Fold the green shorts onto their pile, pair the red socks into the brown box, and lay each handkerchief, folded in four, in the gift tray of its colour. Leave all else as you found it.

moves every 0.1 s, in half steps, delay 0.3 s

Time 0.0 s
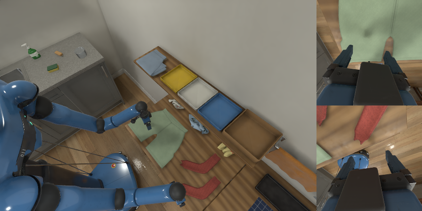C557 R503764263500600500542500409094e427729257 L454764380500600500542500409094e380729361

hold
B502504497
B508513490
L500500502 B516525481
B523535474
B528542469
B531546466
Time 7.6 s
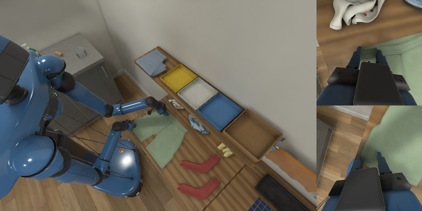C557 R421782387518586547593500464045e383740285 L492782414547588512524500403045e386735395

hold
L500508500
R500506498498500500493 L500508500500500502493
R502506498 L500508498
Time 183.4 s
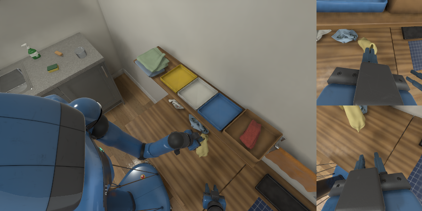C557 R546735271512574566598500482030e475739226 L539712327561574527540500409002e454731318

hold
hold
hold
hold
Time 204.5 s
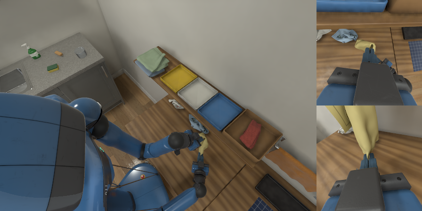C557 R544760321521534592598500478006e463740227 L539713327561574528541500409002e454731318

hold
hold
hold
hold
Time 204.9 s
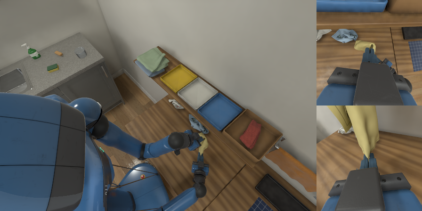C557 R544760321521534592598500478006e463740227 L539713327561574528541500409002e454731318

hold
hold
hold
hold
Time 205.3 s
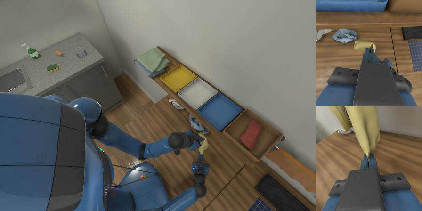C557 R544760321521534592598500478006e463740227 L539713327561574528541500409002e454731318

hold
hold
hold
hold
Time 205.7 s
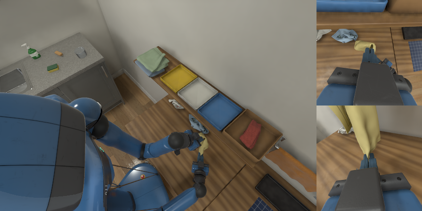C557 R544760321521534592598500478006e463740227 L539713327561574528541500409002e454731318

hold
hold
hold
hold
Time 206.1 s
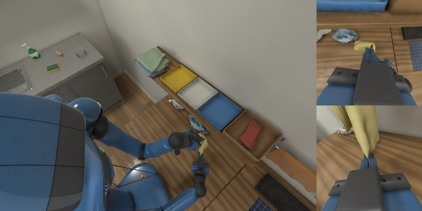C557 R544760321521534592598500478006e463740227 L539713327561574528541500409002e454731318

hold
hold
hold
hold
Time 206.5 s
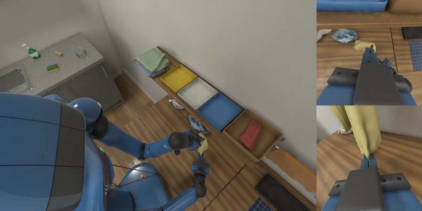C557 R544760321521534592598500478006e463740227 L539712327561574528541500409002e454731318

hold
hold
hold
hold
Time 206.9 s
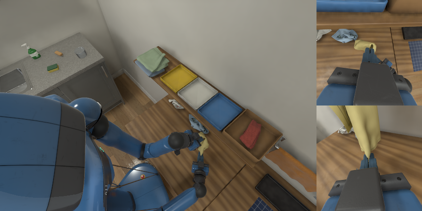C557 R544760321521534592598500478006e463740227 L539713327561574528541500409002e454731318

hold
hold
hold
hold
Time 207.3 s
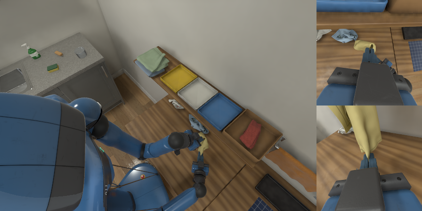C557 R544760321521534592598500478006e463740227 L539713327561574528541500409002e454731318

hold
hold
hold
hold
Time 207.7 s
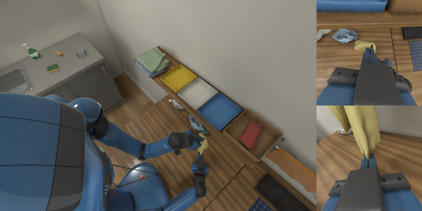C557 R544760321521534592598500478006e463740227 L539712327561574528541500409002e454731318

hold
hold
hold
hold
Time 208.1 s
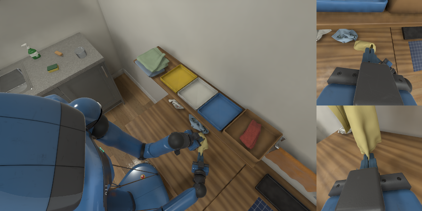C557 R544760321521534592598500478006e463740227 L539713327561574528541500409002e454731318

hold
hold
hold
hold
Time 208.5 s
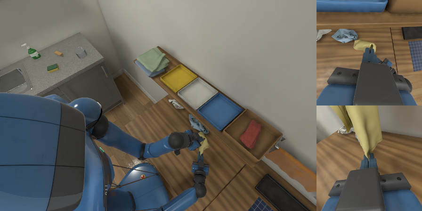C557 R544760321521534592598500478006e463740227 L539713327561574528541500409002e454731318

hold
hold
hold
hold
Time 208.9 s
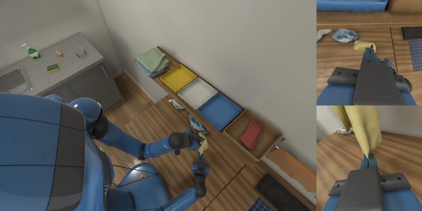C557 R544760321521534592598500478006e463740227 L539712327561574528541500409002e454731318

hold
hold
hold
hold
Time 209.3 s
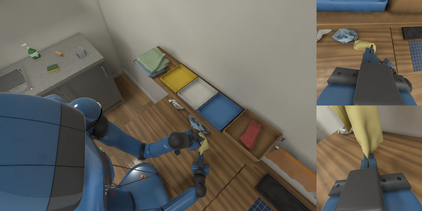C557 R544760321521534592598500478006e463740227 L539713327561574528541500409002e454731318

hold
hold
hold
R500498498
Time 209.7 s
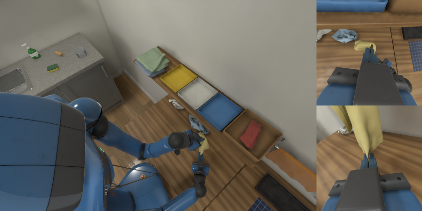C557 R544760321521534592598500478006e463740227 L539712327561574528541500409002e454731318

R503494494 L498498502500502500500
R505488491498500502500 L498498502500504500500
R508480483496500501500 L496500503500506500500
R511472475494498501500 L493500505500508498500
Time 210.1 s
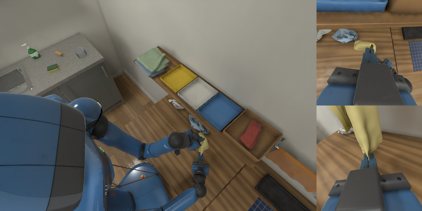C557 R545760321521534592598500478006e463740227 L539712327561574527541500409002e454731318

R514466472492498503500 L491500505500510498500
R514462472492498503500 L489500505500510498500
R514460474492500503500 L487500506500510498500
R514460474490498501500 L487500506500512498500
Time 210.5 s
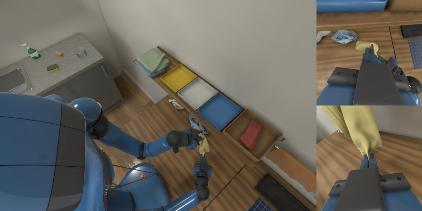C557 R547755316520538590598500479006e464740227 L538712328563574524536500407002e453732319

R512462471490498501500 L485502508500514500500
R512462471490498503500 L483504508500516500500
R512460471488498502500 L483504508500516498500
R510460473488496502500 L481506506500516498500
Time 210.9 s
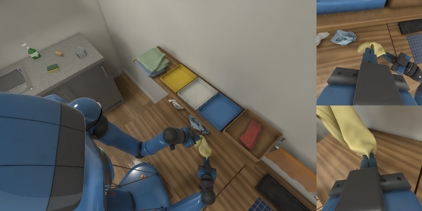C557 R550747310518545588598500480006e467740228 L535713329566573519528500404002e450734321

R507458475488496502500 L479506505500516500500
R507458477488498502500 L479506505500516500500
R505456478488498502500 L481506504500516498500
R502454482485498504500 L483506504500514498500
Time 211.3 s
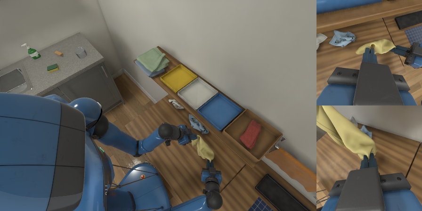C557 R552738304516553584598500482006e473739229 L531714331568572510515500401002e445735323

R502454484486498502500 L483504504500512498500
R500454488488498502500 L484504502500512498500
R499456490488498502500 L488504502500512498500
R499458492488498502500 L490502501500510500500
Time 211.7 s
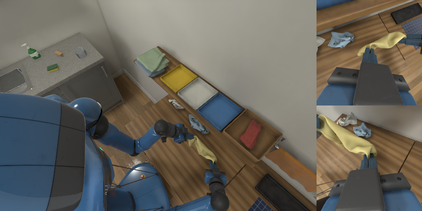C557 R553728299514561578598501482006e481737232 L527715332570572503504500400002e439737325

R499468494492498501500 L492500501500506500500
R498480498496498501500 L494500499500504500500
R498490500
L500500500500502500500
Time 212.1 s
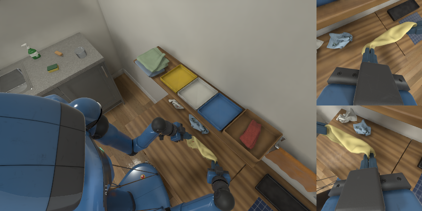C557 R553719297512568572599500484006e490734235 L525716332570571497496500400002e436738326

hold
hold
hold
hold
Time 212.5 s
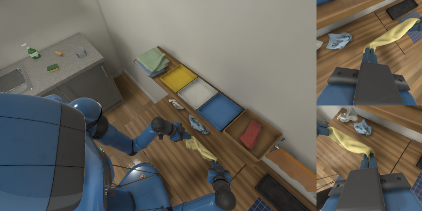C557 R553717297511569572599501484006e493733236 L524716332570571496494500400002e435738326

hold
hold
hold
hold
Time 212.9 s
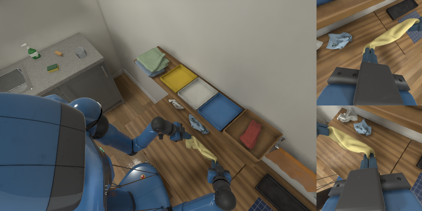C557 R553717297511569572599501484006e493733236 L524716332570571496494500400002e435738326

hold
hold
hold
hold
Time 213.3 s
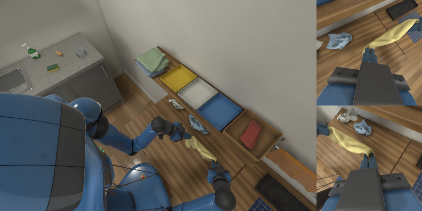C557 R553717297511569572599501484006e493733236 L524716332570571496494500400002e435738326

hold
hold
hold
hold
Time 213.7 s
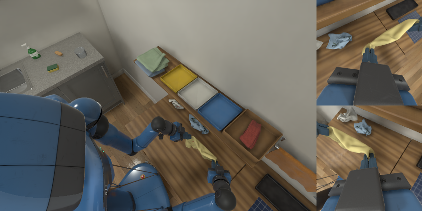C557 R553717297511569572599501484006e493733236 L524716332570571496494500400002e435738326

hold
hold
hold
hold
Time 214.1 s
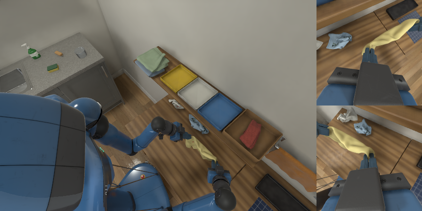C557 R553717297511569572599501484006e493733236 L524716332570571496494500400002e435738326

hold
R500498498498500500500
hold
R500500500
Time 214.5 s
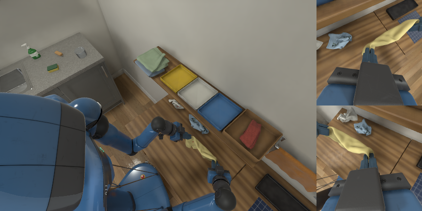C557 R553717297511569572599501484006e493733236 L524716332570571496494500400002e435738326

hold
hold
hold
hold
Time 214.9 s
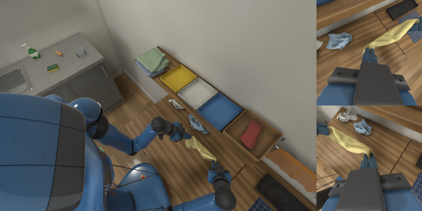C557 R553717297511570571599500484006e493733236 L524716332570571496494500400002e435738326

hold
hold
hold
hold
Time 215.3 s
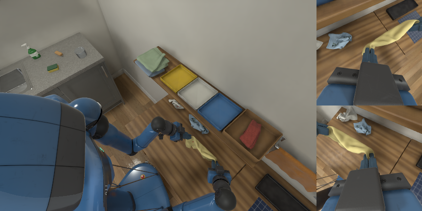C557 R553717297511569571599501484006e493733236 L524716332570571496494500400002e435738326

hold
hold
hold
hold
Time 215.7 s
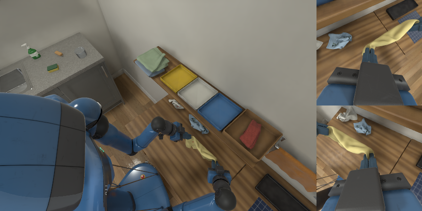C557 R553717297511570571599501484006e493733236 L524716332570571496494500400002e435738326

hold
hold
hold
hold
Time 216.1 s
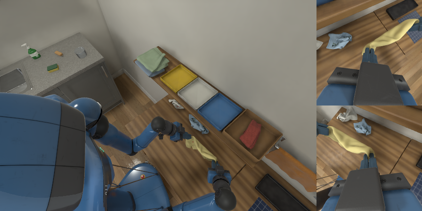C557 R553717297511570571599501484006e493733236 L524716332570571496494500400002e435738326

hold
hold
hold
hold
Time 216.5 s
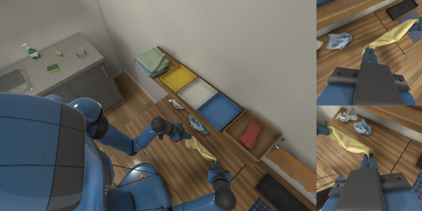C557 R553717297511570571599500484006e493733236 L524716332570571496494500400002e435738326

hold
hold
hold
hold
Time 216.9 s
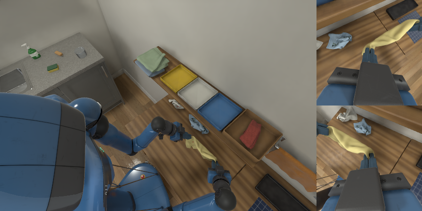C557 R553717297511569571599501484006e493733236 L524716332570571496494500400002e435738326

hold
hold
hold
hold
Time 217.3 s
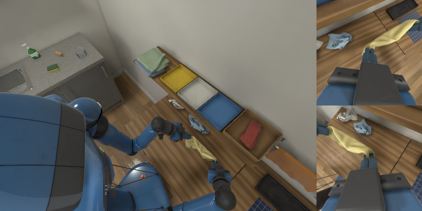C557 R553717297511570571599501484006e493733236 L524716332570571496494500400002e435738326

hold
hold
hold
hold
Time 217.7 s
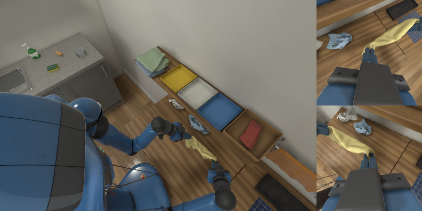C557 R553717297511570571599500484006e493733236 L524716332570571496494500400002e435738326

hold
hold
hold
hold
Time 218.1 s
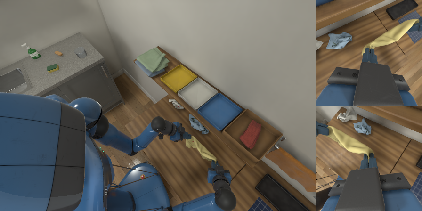C557 R553717296511570571599500484006e493733236 L524716332570571496494500400002e435738326

hold
hold
hold
hold
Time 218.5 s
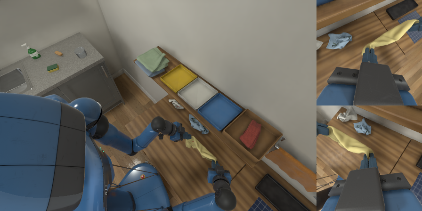C557 R553717297511569571599501484006e493733236 L524716332570571496494500400002e435738326

hold
hold
hold
hold
